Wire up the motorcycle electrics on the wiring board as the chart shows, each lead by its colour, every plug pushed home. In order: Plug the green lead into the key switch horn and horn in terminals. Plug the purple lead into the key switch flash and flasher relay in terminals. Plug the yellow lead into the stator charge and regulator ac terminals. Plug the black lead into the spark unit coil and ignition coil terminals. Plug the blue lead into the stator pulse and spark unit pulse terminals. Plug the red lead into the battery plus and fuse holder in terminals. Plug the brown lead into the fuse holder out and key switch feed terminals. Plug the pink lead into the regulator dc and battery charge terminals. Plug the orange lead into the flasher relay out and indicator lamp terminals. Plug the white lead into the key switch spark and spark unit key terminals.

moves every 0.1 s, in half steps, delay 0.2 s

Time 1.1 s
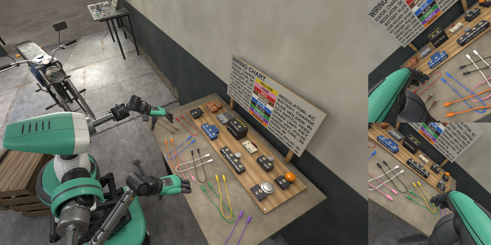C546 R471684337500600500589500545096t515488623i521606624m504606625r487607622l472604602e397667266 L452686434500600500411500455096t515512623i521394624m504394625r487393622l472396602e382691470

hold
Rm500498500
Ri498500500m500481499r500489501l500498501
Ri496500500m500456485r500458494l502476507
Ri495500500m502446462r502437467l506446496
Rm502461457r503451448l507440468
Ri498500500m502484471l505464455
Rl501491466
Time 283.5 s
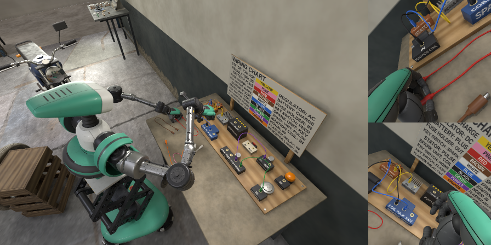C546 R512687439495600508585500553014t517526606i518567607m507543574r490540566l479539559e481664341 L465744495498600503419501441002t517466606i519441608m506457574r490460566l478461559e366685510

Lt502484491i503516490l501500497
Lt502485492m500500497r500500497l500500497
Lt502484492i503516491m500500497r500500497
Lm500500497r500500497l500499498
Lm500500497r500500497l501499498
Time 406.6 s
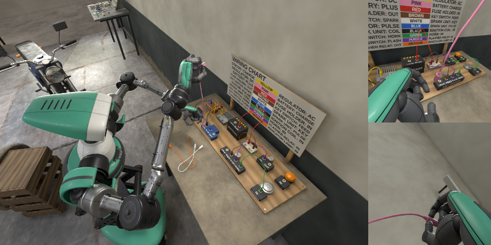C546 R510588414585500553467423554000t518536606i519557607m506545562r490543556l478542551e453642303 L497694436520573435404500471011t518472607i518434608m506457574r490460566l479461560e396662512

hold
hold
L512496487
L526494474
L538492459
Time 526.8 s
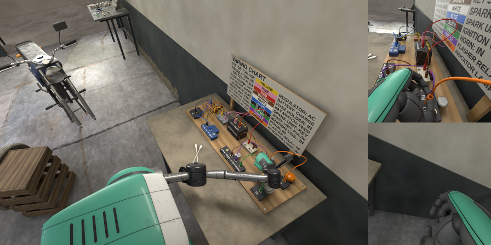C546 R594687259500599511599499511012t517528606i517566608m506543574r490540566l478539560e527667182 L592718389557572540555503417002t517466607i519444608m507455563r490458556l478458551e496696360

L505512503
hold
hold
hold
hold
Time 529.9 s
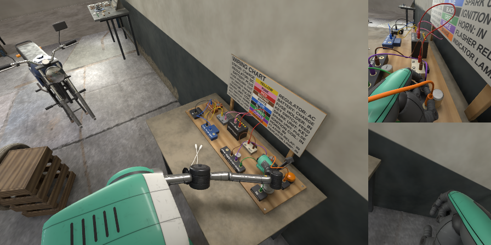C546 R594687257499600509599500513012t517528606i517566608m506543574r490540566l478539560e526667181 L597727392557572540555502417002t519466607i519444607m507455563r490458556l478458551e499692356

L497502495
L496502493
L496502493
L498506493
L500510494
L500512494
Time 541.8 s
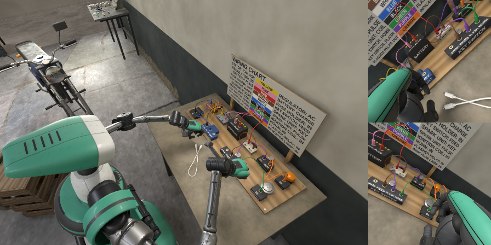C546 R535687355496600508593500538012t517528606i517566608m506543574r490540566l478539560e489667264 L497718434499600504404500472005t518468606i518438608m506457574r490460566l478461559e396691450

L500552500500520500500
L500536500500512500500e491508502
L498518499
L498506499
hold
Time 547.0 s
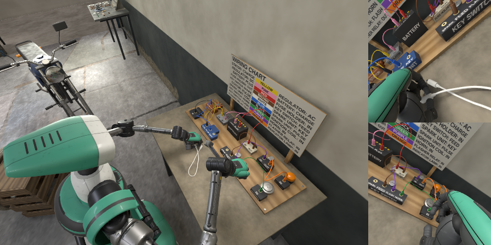C546 R536687355496600508593500538012t517528606i517566608m506543574r490540566l478539560e489667264 L496740433499600504410501456000t518464605i519443607m507455563r490458556l478459551e393702446

L494432490522516473500
L493424488525520467500
L493420486528522464500e462486525
L491420487531522463500e460484524
L492418485531524463500
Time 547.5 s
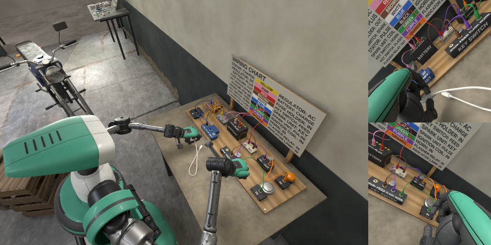C546 R535687355496600508593500538012t517528606i517566608m506543574r490540566l478539560e489667264 L496724432520596518408524469000t518464605i519443607m507455563r490458556l478459551e387700451

L492418485529524462500
L491416489529524460500i504517489r500499499
L492416492529524460500
L492414492529524460500
L494412492529524460500e465488513
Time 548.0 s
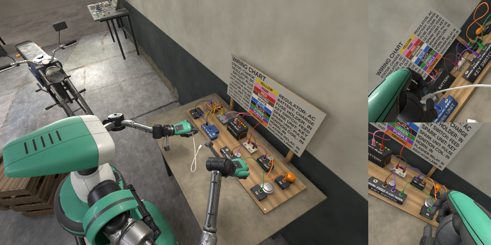C546 R535687355496600508593500538012t517528606i517566608m506543574r490540566l478539560e489667264 L495700429558574535421561501000t518464605i519443607m507455563r490457556l478459551e375697456

L494410492529524460500e470488511
L496408491531524461500e478492506
L496406491529524462500e483500502
L498402493529522462500e490502499
L499398498526520464500
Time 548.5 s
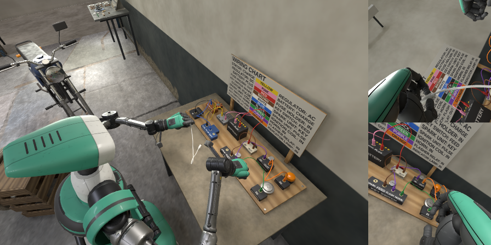C546 R535687355496600508593500538012t517528606i517566608m506543574r490540566l478539560e489667264 L494676426585540535448578535000t518464605i519443607m507455563r490457556l478459551e368694458

L499392498525520467500
L499390496520516472500
L499386496516512478500
L497386495510510484500
R498498501 L495386495507508489500
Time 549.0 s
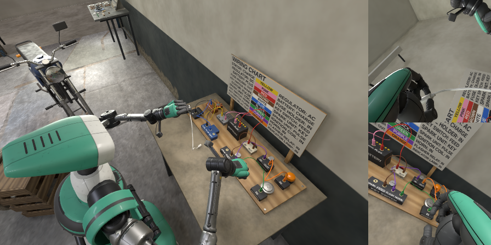C546 R535687355496600508593500538012t517528606i517566608m506543574r490540566l478539560e489666264 L494648425596508526478579558000t518464605i519443607m507455563r490457556l478459551e371691459

R488500513507500504500 L495386497503504495500
R476504529515498506500 L497382497e508396515
R460508547524496511500 L496382501501500498500e502388509
R446512560530496512500 L496384501e498394501
R437510572535494516500 L495390503
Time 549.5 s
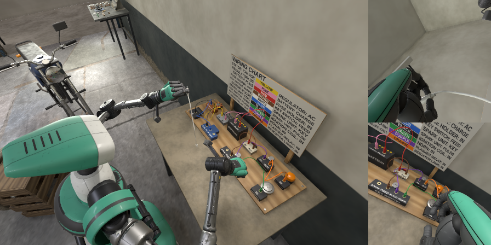C546 R533687358494599513592501538012t517528606i517566608m506543574r490540566l478539560e489667264 L494622424598501522485577562000t518464605i519443607m507455563r490457556l478459551e374674462

R434510575537494516500 L498400501
R435508578539494517500 L498416501t502485492i504517488
R435510578538494519500 L500432500
R435512578538494519500 L500450500
R438514576535496516500 L500464500
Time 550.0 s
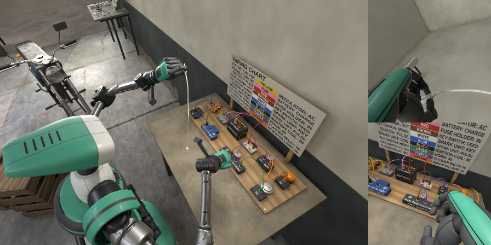C546 R516690378479588543590500543012t517528606i517566608m506543574r490540566l478539560e490670266 L493594424598500521486577562000t518464605i519443607m507455563r490457556l478459551e374647460

R450516569526496511500
R461516560517498507500e516516533 L498492499
R473514545
R481510530
R492504514
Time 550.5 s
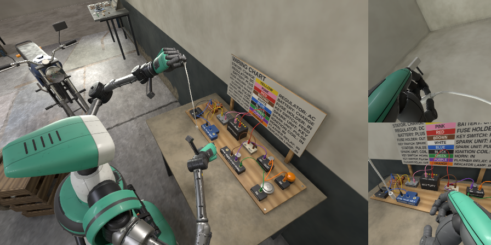C546 R503692395469574560589500546012t517528606i517566608m506543574r490540566l478539560e492675271 L494588424598500522486577562000t518464605i519443607m507455563r490457556l478459551e374643459

R497502505
hold
hold
L500500500
hold
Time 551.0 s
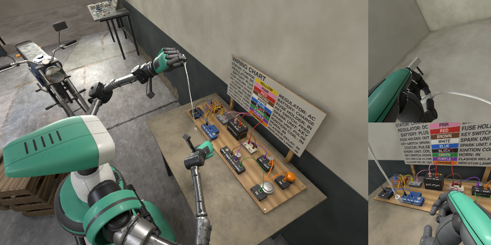C546 R501694399469573561589500546012t517528606i517566608m506543574r490540566l478539560e494676274 L493588424598500522486577562000t518464605i519443607m507455563r490457556l478459551e374643459

hold
L500500500
hold
hold
L500500500
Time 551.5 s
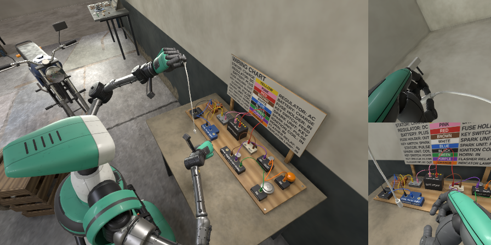C546 R501694399469573561589500546012t517528606i517566608m506543574r490540566l478539560e494676274 L494588424598500522486577562000t518464605i519443607m507455563r490457556l478459551e374643459

hold
hold
hold
hold
hold
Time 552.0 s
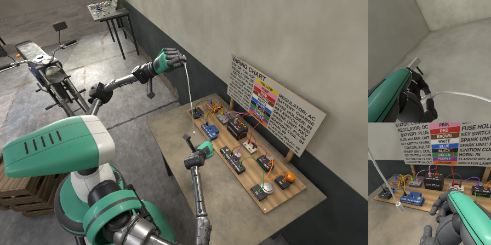C546 R501694399469573561589500546012t517528606i517566608m506543574r490540566l478539560e494676274 L494588424598500522486577562000t518464605i519443607m507455563r490457556l478459551e374643459

hold
hold
hold
hold
hold
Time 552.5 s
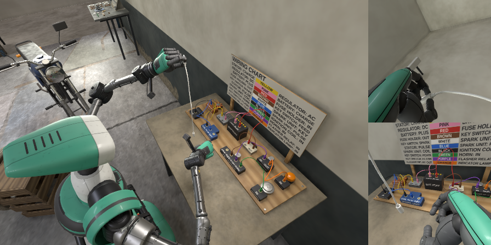C546 R501694399469573561589500546012t517528606i517566608m506543574r490540566l478539560e494676274 L494588424598500522486577562000t518464605i519443607m507455563r490457556l478459551e374643459

Lt502485493
hold
hold
hold
hold
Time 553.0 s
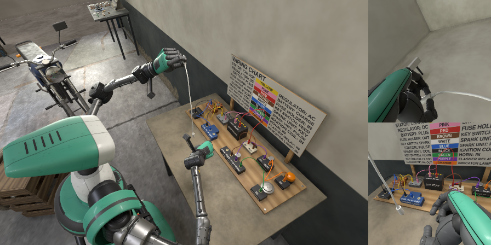C546 R501694399469573561589500546012t517528606i517566608m506543574r490540566l478539560e494676274 L494588424598500522486577562000t518464605i519443607m507455563r490457556l478459551e374643459

hold
hold
hold
hold
hold
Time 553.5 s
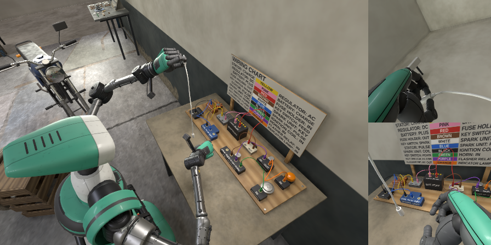C546 R501694399469573561589500546012t517528606i517566608m506543574r490540566l478539560e494676274 L494588424598500522486577562000t518464605i519443607m507455563r490457556l478459551e374643459

hold
hold
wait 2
R499498502
R496500514
R491502527
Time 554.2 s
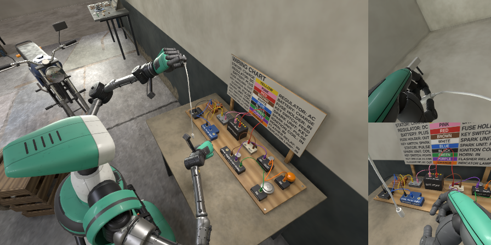C546 R501694399469573561589500546012t517528606i517566608m506543574r490540566l478539560e494676275 L494588424598500522486577562000t518464605i519443607m507455563r490457556l478459551e374643459

R482504543
R479504554
R477504556
R478504550
R481500538
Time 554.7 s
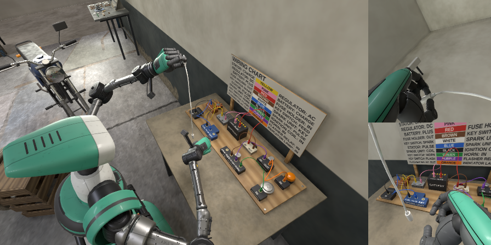C546 R497695409469573560589500546012t517528606i517566608m506543574r490540566l478539560e497679286 L494588424598500522486577562000t518464605i519443607m507455563r490457556l478459551e374643459

R483498531e506500533
R488498522e504496522
R491500516
hold
hold
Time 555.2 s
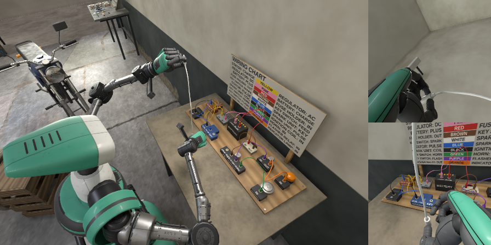C546 R493695417469573560589500546012t517528606i517566608m506543574r490540566l478539560e499680294 L494588424598500522486577562000t518464605i519443607m507455563r490457556l478459551e374644459

hold
hold
Rt500505501i501495500
R498498499
Rt500504500i501494500
Ri500494500
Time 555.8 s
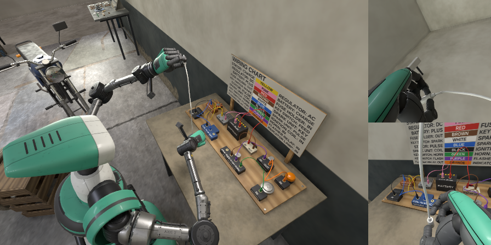C546 R493695418469573561589500546008t517530607i518563608m506543574r490540566l478539560e499680294 L494588424598500522486577562000t518464605i519443607m507455563r490457556l478459551e374643459

Rt500501500i500494500
Rt500502500i500494500
Rt501502498i501496497r500500499
Rt501509494i502491493m500500498r500500497l501500498 Lt501485493i504517487
Rt502516490i503485488m500500497
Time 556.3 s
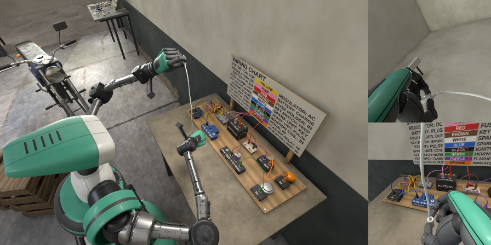C546 R493695418469573561589500546002t517533607i518557609m506543574r490540566l478539560e499680294 L494588424598500522486577562000t518464605i519443607m507455563r490457556l478459551e374643459

Rt502516491i504484489m500500497r500500497l501500497
Rt502517492i503483490m500500497r500500497
Rt502514494i503485492m500500497r500500497l501500498
R500500500t501510496i502489494m500500497r500500497l500500498
Rt501506498i502492496m500500497r500500497l500500498
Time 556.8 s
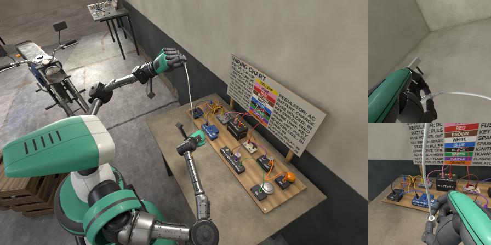C546 R493695418469573561589500546000t518536604i519555607m506543570r490540562l479539556e499680294 L494588424598500522486577562000t517464605i519444607m507455563r490457556l478459551e374643459

Rm500500497l500500498
Rm500500497r500501497l500501498
Rm500500497l500501498
Rt501505498i500493496m500500499r500501499
Rt501502499i500498499m500500501r500500501l500499501
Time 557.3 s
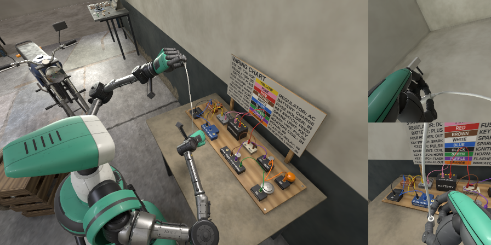C546 R493695418469573561589500546000t517535605i521555608m506543565r491540558l479540553e499680294 L494588424598500522486577562000t517464605i519444607m507455563r490457556l478459551e374643459

Rt500499500i500501500m500500502
Ri500501500r500499501
Rt500498500i500501499
Rt500497500i500502500
Rt500494500i500507499m500500501r500500501l500500501
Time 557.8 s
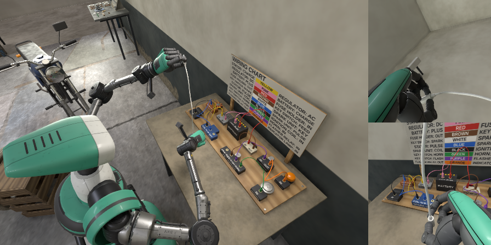C546 R493695418469573561589500546002t518534606i520557609m506543565r491540558l478539553e499680294 L494588424598500522486577562000t517464605i519444607m507455563r490457556l478459551e374643459

Rt500493501i499508499m500500505r500500503l500500502
Rt500497500i498505499m500500506r500499503
Rt500501500i498502500m500500506r500500502l501500502
Rt500502500i498500500r500500502
R498500499m500500502l500500502
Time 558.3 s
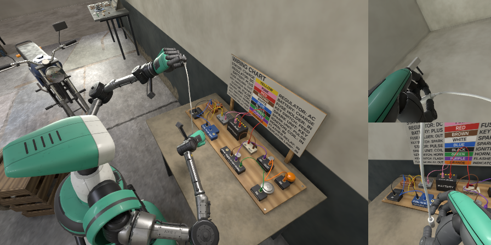C546 R493695418469573561589500546013t517527606i519565608m506543570r491540561l478539555e499680294 L494588424598500522486577562000t517464605i519444607m507455563r490457556l478459551e374643459

Rr499500502
Rr499500502l500500502
Rr500500502
Rr500500502l500500502
hold
Rr500501501
R499498498502500499500l501500500
R499496496506500493500
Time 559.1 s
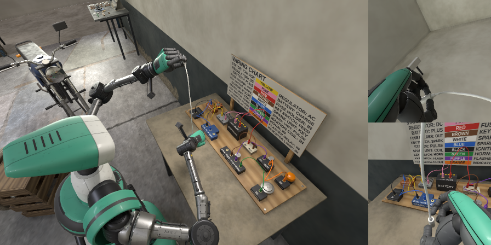C546 R493695418469573561589500546011t518529606i517565608m506543574r490540566l478539559e499680294 L494588424598500522486577562000t517464605i519444607m507455563r490457556l478459551e374643459

R498496493507500489500
R498496493505500491500
R499496496503500495500
hold
hold
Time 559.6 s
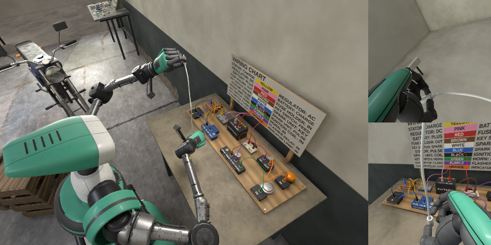C546 R493694417473572564589493546011t518529606i517565608m506543574r490540566l479539559e498680292 L494588424598500522486577562000t517464605i519444607m507455563r490457556l478459551e374643459

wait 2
Rt500505500i501495500
hold
R498498499i500495500
Ri500495500
Rt500501500i500495500
Rt500502500i501495500
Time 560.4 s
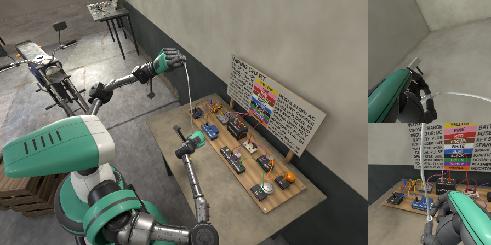C546 R493694417473572564589492546003t518533606i518560608m506543574r490540566l479539559e498680292 L494588424598500522486577562000t517464605i519444607m507455563r490457556l478459551e374643459

R500500500t501502498i501497498
Rt501509495i502491494m500500498r500500497l500500498
Rt502516490i503485489m500500497 Lt503485494
Rt502517490i503484489m500500497r500500497l501500497
Rt502519489i503482488m500500497r500500497
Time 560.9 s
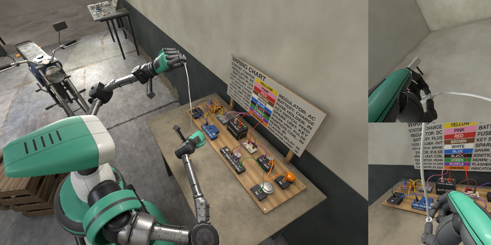C546 R493694417473572564589492546001t518534606i519557608m506543572r490540564l479539558e498680292 L494588424598500522486577562000t517464605i519444607m507455563r490457556l478459551e374643459

R498500499m500500497r500500497l501500498
Ri503482488m500500497r500500497l500500498
Rm500500497r500500497l500500498 Lt502484492
hold
Rm500500497r500501498l500501498
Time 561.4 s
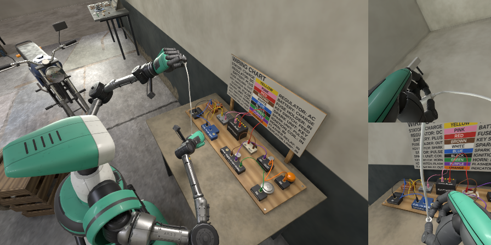C546 R492694417473572564589492546001t518534606i519557608m506543568r490540560l479539555e498681292 L494588424598500522486577562000t518465606i519444607m507455563r490457556l478459551e374643459

hold
Rt502515492i503486491l500500499
Rt501505498i501495498m500500501r500499500l500499501
Rt500499500i501500500m500500502r500499501
Ri501501500
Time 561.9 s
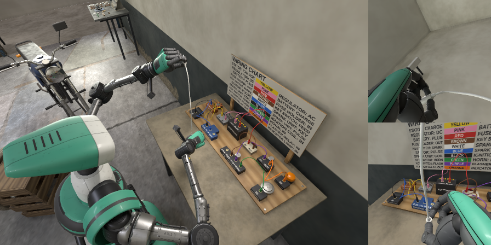C546 R492694417473572564589492546001t518534606i518557608m506543564r491541558l479540553e498681292 L494588424598500522486577562000t518465606i519444607m507455563r490457556l478459551e374643459

Rt500498500i500502500
Rt500497500i500503500
Rt500494500i499508499m500500501r500500501l500500501
Rm500500504r500500502l500500503
Rt500498500i499504499m500500506l500500503
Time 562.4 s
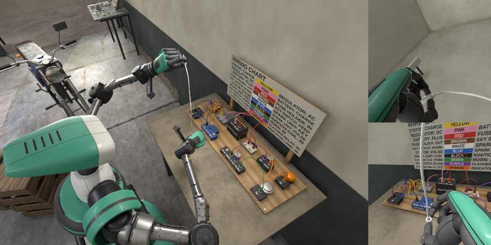C546 R492694417473572564589492546006t518531606i519560609m506543566r491540559l479539554e498681292 L494588424598500522486577562000t518465606i519444607m507455563r490457556l478459551e374643459

Rm500500506r499501504l500500503
Rt500501500i499500500r499500504l501500503
Rr500501503
Rr500500502
Rm500500501r500500502l500500501
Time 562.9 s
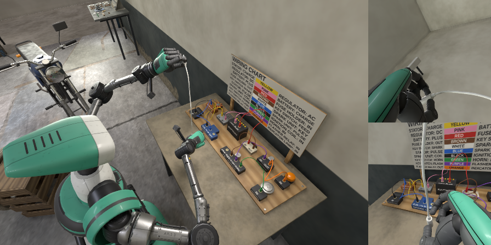C546 R492694417473572564589492546012t518528606i517566608m506543573r490540564l479539559e498681292 L494588424598500522486577562000t518465606i519444607m507455563r490457556l478459551e374643459

hold
hold
R499500502497500505500
R499502502494498509500
R497502503494498509500
R498500501496500507500
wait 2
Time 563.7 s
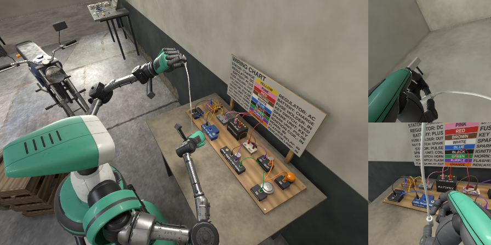C546 R492695417469573561589498546011t518528606i517566608m506543574r490540566l479539560e498680294 L494588424598500522486577562000t518465606i519444607m507455563r490457556l478459551e374643459

hold
R499500498t500505500i501495500
hold
Ri501495500
Ri500495500
Rt500501500i500495500
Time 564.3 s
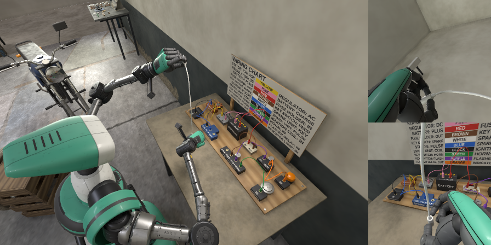C546 R492695417469573561589500546006t518532607i518562608m506543574r490540566l479539560e498680293 L494588424598500522486577562000t518465606i519444607m507455563r490457556l478459551e374643459

R501498498t500502500i500495500
Rt500501498i500497498
R500500500t501509495i502491494m500500498r500500498l500500498
Rt502516491i503486490m500500497r500500497l501500497
R500500500t502517490i503484489m500500497r500500497
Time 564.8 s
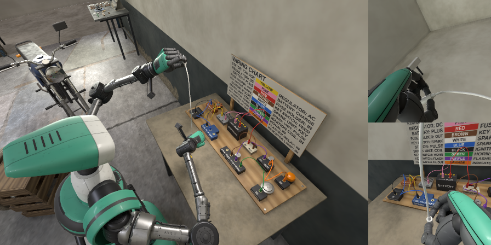C546 R492695417469573561589500546002t518533606i518557608m506543574r490540566l479539560e498680293 L494588424598500522486577562000t518465606i519444607m507455563r490457556l478459551e374643459

Rt502518490i503482489m500500497r500500497l501501497
Rt502518490i503482488m500500497r500500497
Rm500500497r500500497l500500498
Rm500500497r500500497l500500498 Lt502484491i504516488
hold
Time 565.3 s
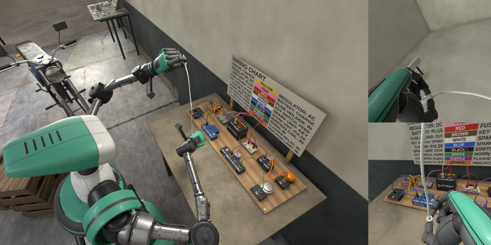C546 R492695417469573561589500546001t518535606i519557608m506543569r490540561l479540555e498680293 L494588424598500522486577562000t518465606i519444607m507455563r490457556l478459551e374643459

R500496500501500498500m500500497r500501497l500501498 L498504499498500501500
R501488498502500494500 L495512503491502502500
R503476495503502488500 L494526507483502502500
R506466491503502480500m500501498r499501499l500501499 L491538512475504500500
R509456490505504474500 L487552517466504501500
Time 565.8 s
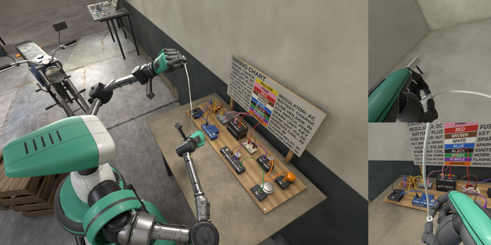C546 R492693416471573561589497546001t518534606i519557608m506543565r490541557l479541552e499679293 L493590424598502521486579559000t518465606i519444607m507455563r490457556l478459551e374646460

R509448488506504469500 L482562522458506501500
R510438486508504463500m500501499r500502499e501478488 L479572523452506502500
R515428483510504457500e501474490 L478580527448506502500
R517424482510506455500e500476485 L478584527444508501500
R515428481510506457500 L476586527441508503500
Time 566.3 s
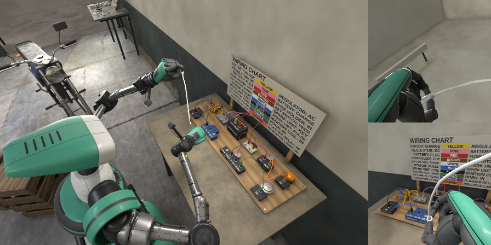C546 R495683414490575566587475543001t518534606i519557608m506544563r490542556l478542551e499676291 L490603428598508515487593534000t518465606i519444607m507455563r490457556l478459551e373664463

R515428483510506457500 L477586525441508503500e472588488
R515430483510504457500 L480588521443508503500
R514428485510504455500 L485588517444508501500
R514428485510506455500 L492590508443506503500
R516430488510506455500e498486491 L499592498443506503500e496584462
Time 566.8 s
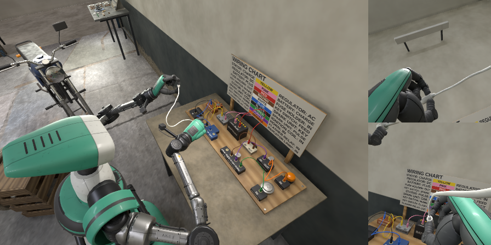C546 R501662409523565572570437535002t518534606i519557608m506545562r490543556l478542551e498671288 L483627435599515501486597482000t518465606i519444607m507455563r490457556l478459551e366692459

R513430489510506457500e500486494 L507590489443508503500e504582455
R510430492510506457500e501490498 L514588479441508503500e512582447
R509430498510506455500e501494502 L519588470441508503500e519582439
R508430502510504455500e502494507 L521586462443508503500e519578430
R503430505510504455500e503494511 L524588459443508503500e517576422
